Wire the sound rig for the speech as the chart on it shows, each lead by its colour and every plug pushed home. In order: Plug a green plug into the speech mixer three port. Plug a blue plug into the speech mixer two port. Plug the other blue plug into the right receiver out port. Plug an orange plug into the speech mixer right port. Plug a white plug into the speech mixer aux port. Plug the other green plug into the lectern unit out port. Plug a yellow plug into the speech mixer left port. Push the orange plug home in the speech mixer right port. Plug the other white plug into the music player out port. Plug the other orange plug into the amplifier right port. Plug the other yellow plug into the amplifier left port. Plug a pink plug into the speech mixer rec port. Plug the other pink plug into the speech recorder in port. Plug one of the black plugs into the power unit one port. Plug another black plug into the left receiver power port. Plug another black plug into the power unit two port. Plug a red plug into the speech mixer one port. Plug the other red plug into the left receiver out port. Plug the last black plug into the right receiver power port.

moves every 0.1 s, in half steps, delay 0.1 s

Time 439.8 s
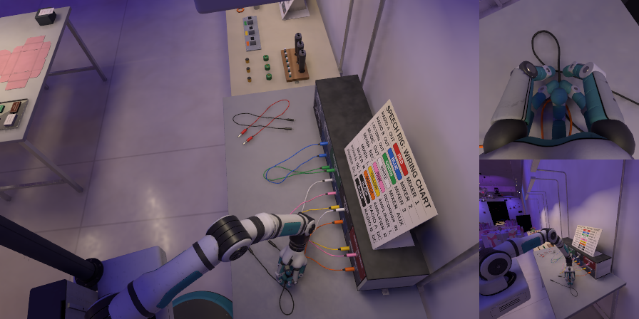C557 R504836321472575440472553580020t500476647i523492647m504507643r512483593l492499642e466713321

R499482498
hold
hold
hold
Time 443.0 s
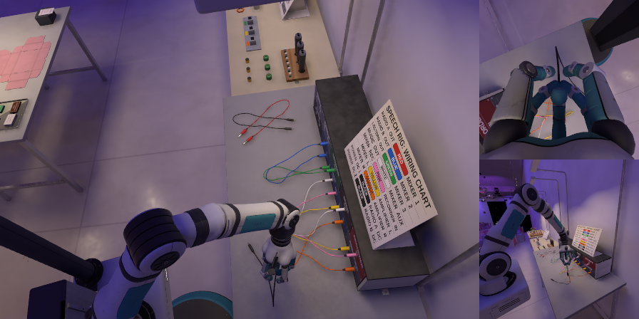C557 R496776313486589457466536587020t500476647i523492647m503507642r512483593l493499642e440651301

hold
hold
hold
hold
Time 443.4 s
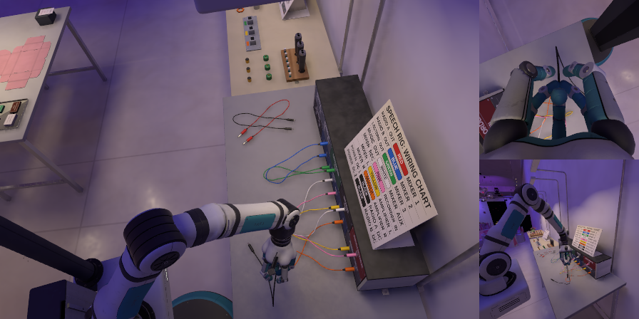C557 R496776313486589457466536587020t500476647i523492647m503507642r512483593l493499642e440651301

hold
hold
hold
hold
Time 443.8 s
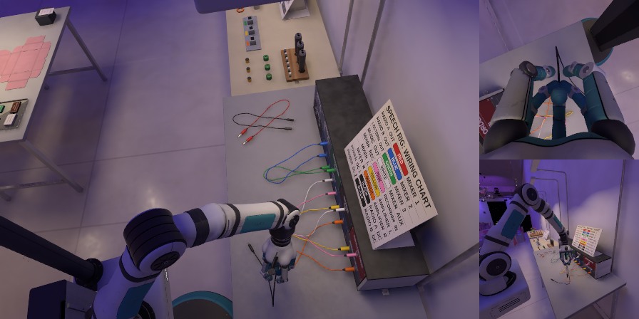C557 R496776313486589457466536587020t500476647i523492647m503507642r512483593l493499642e440651301

hold
hold
hold
hold
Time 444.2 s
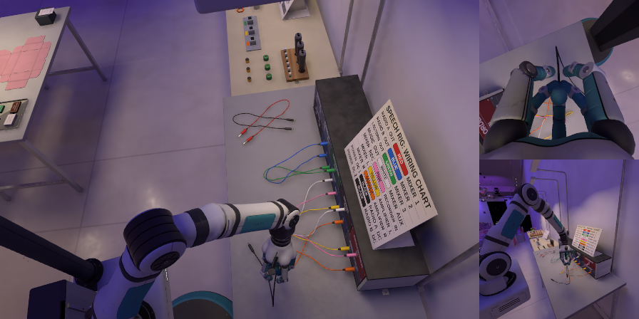C557 R496776313486589457466536587020t500476647i523492647m503507642r512483593l493499642e440651301

R497498497
R488498496
R474500496
R457500496
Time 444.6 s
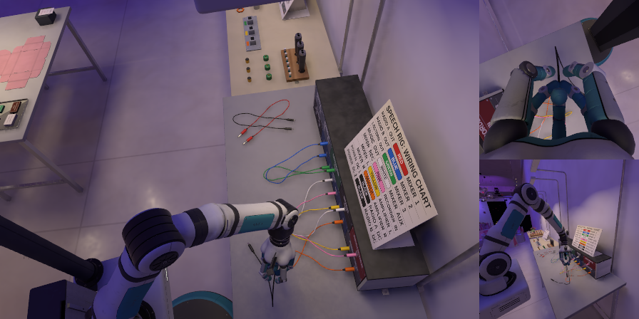C557 R494776313486589457466536587020t500476647i523492647m503507642r512483593l493499642e439651301

R442500496
R431498496
R427496496
R431496496
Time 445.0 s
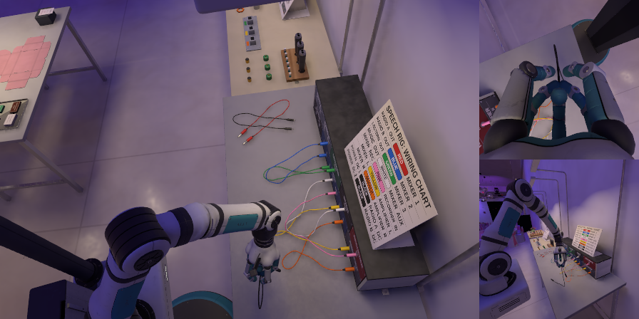C557 R479776313486589457466536587020t500476647i523492647m503507642r512483593l493499642e431646299

R439496495
R455496495
R469496498
R484498498
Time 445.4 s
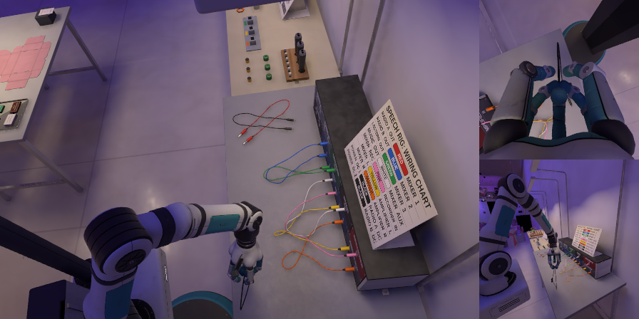C557 R469775313486589457466536587020t500476647i523492647m503507642r512483593l493499642e425642298

hold
hold
hold
hold
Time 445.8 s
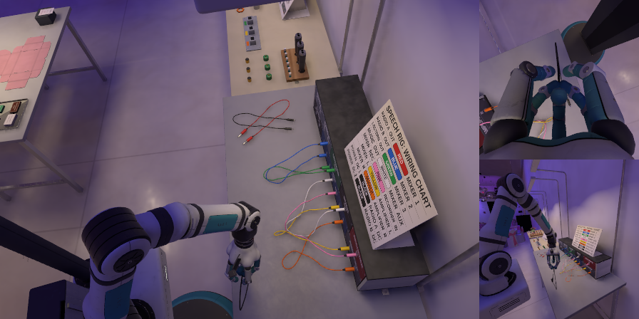C557 R468775313486589457466536587020t500476647i523492647m503507642r512483593l493499642e425642298

B500502500
B502506500
B504513500
B506521500
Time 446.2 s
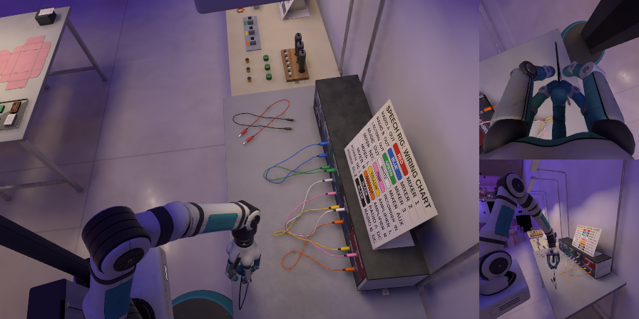C557 R468775315486589457466536587020t500476647i523492647m503507642r512483593l493499642e425642301

B508528500
B510535500
B511541500
B512546500
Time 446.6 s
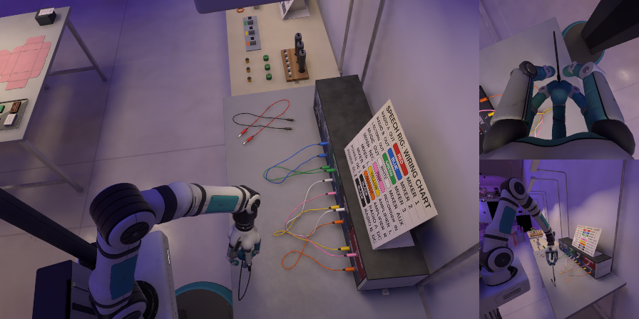C557 R469775331486589457466536587020t500476647i523492647m503507642r512483593l493499642e425642317

B514551500
B516555500
B517559501
B517562501
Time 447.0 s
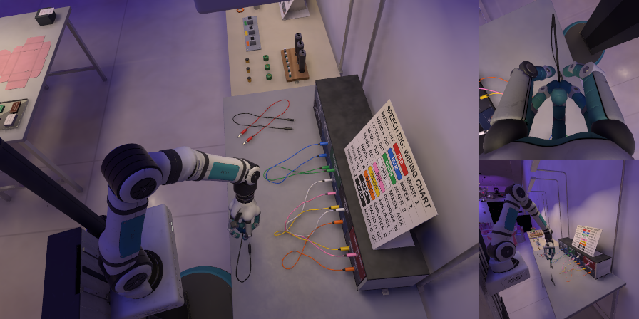C557 R469775352486589457466536587020t500476647i523492647m503507642r512483593l493499642e426642335

B518565500
B519567500
B519568500
B519568500
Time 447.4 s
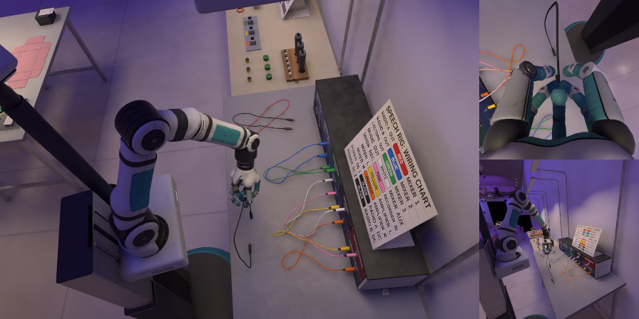C557 R470775387486589457466536587020t500476647i523492647m503507642r512483593l493499642e427642372

B519567500
B518565500
B517563500
B517561500
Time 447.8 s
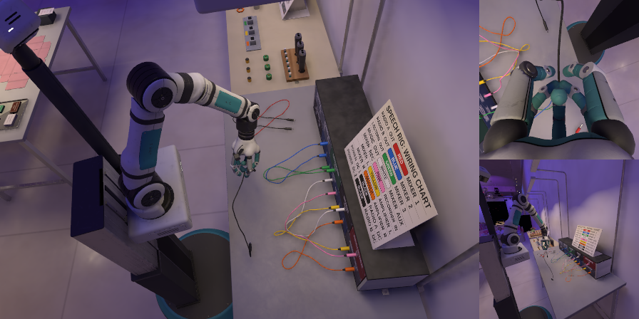C557 R470775417486589457466536587020t500476647i523492647m503507642r512483593l493499642e427642403

B516558501
B515553501
B514548500
B512543500
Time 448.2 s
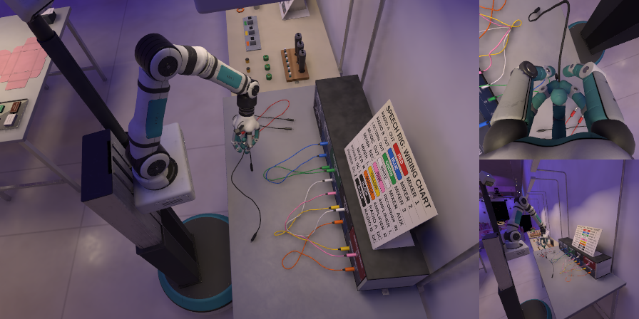C557 R471775442486589457465536587020t500476647i523492647m503507642r512483593l493499642e428642427

B510537500
B508530500
B507524500
B505517500
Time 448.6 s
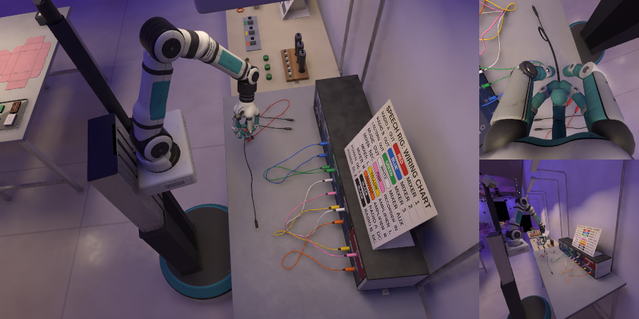C557 R471775457486589457466536587020t500476647i523492647m503507642r512483593l493499642e428642442

B503510500
hold
hold
hold
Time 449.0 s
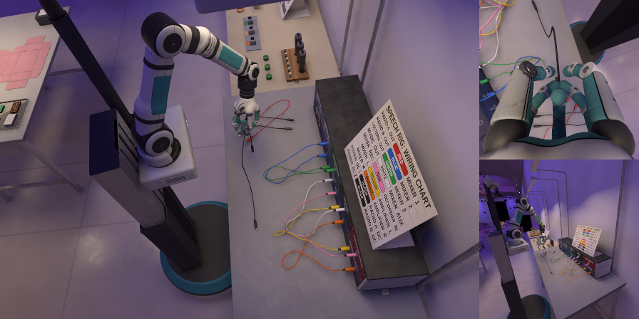C557 R471775459486589457466536587020t500476647i523492647m503507642r512483593l493499642e428642445

hold
hold
hold
hold
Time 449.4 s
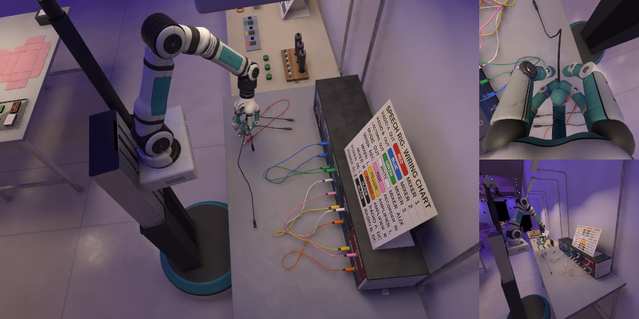C557 R471775459486589457466536587020t500476647i523492647m503507642r512483593l493499642e428642445

hold
hold
hold
hold
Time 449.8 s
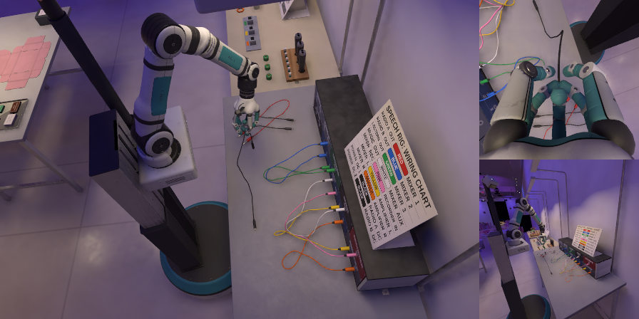C557 R471775459486589457466536587020t500476647i523492647m503507642r512483593l493499642e428642445

hold
hold
hold
hold
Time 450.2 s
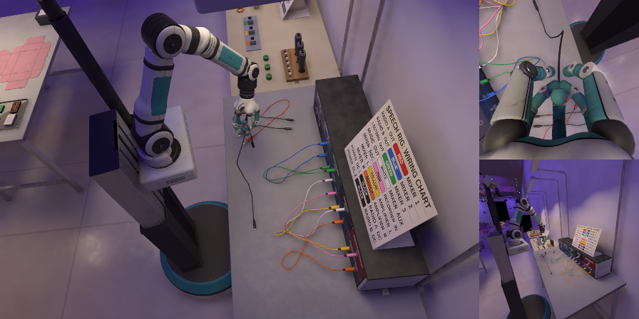C557 R471775459486589457466536587020t500476647i523492647m503507642r512483593l493499642e428642445

hold
hold
hold
hold
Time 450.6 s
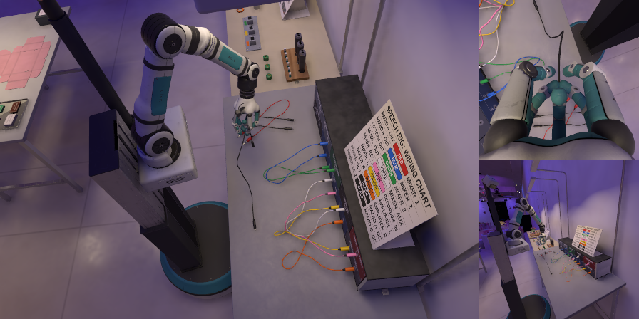C557 R471775459486589457466536587020t500476647i523492647m503507642r512483593l493499642e428642445

hold
hold
R504500498500502500500
R508500499
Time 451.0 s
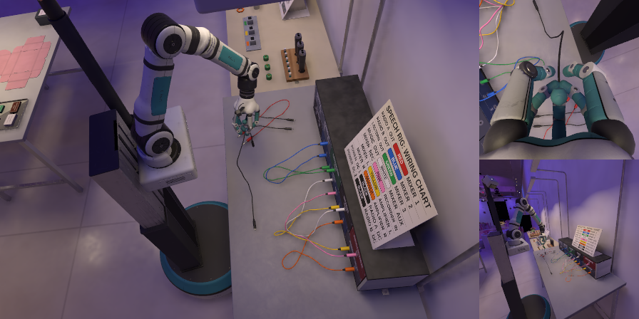C557 R471775459486589457466536587020t500476647i523492647m503507642r512483593l493499642e428643445

R517502499500504500500
R529502501
R541504505502504499500
R551506507502506499500
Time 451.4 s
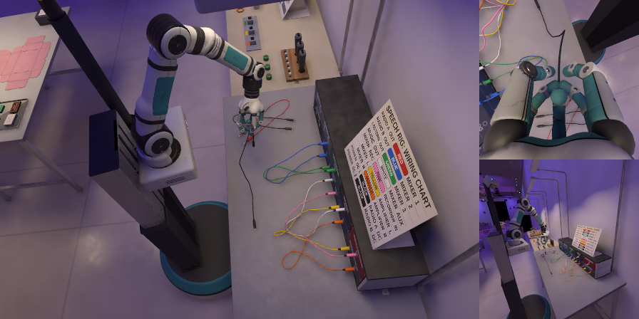C557 R478776460485589458468536588020t500476647i523492647m503507642r512483593l493499642e433645446

R560508508500508500500
R565512510500508500500
R569518510499510498500
R570522507499512498500
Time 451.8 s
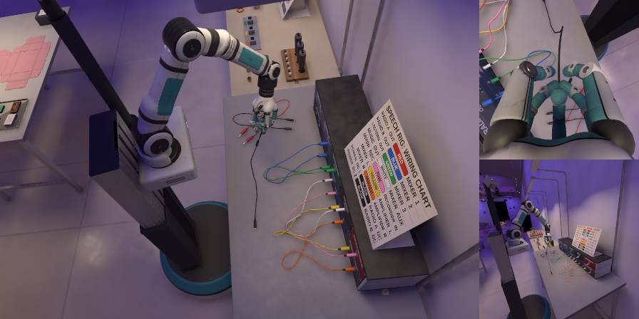C557 R492779463481589459475536590020t500476647i523492647m503507642r512483593l493499642e443652449

R567532509502512499500
R560542509502514499500
R543554510499518498500
R518562512497522499500
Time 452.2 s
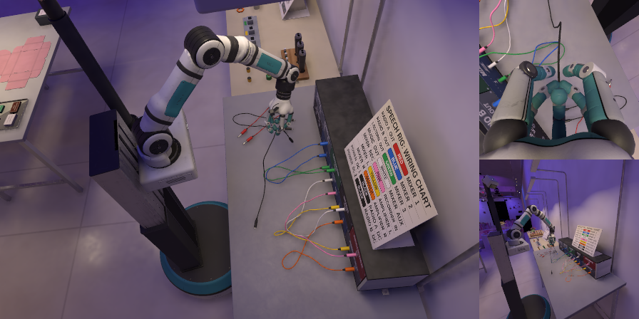C557 R505789466477589461485536592020t500476647i523492647m503507642r512483593l493499642e455665453

R485558511496528502500
R457552505495532504500
R441544503495528504500
R435538501497522503500
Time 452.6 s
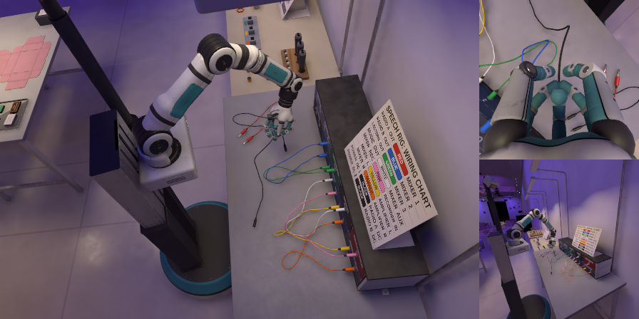C557 R500800468467587463503540592019t500476647i523492647m503507642r512483593l493499642e459671455

R434534502497520503500
R433536500495520504500
R435540499496520506500
R439544499496518506500
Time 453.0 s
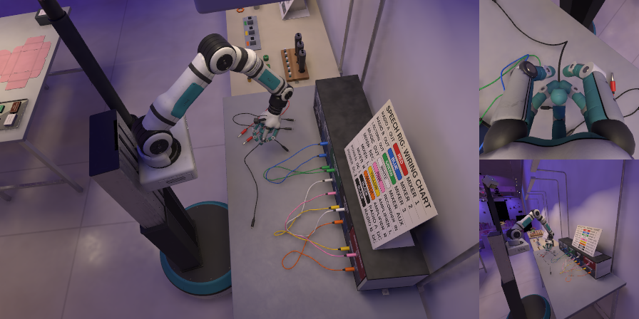C557 R483810469458584467517544588019t500476647i523492647m503507642r512483593l493499642e460674459

R444548500496516506500
R448552500497516508500
R449554497495516509500
R455556495497516508500
